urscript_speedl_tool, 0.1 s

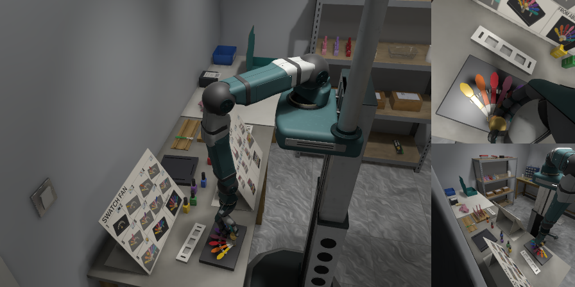R 39 1109 890, 48 80 -36, -64 60 48, 19, tips 15 30 124, 24 64 125, 7 64 126. Base. Camera 1193, -2 60 80, 100 3 0

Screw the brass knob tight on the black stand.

speedl(in_tool([-0.003, -0.004, 0.003, 0.01, 1.16, 1.55]), a=5)
rq_move(244)
set_thumb([0.000, 0.000, 0.000])
set_index([0.000, 0.000, 0.000])
set_middle([0.000, 0.000, 0.000])
set_base([0.000, 0.000, 0.00])
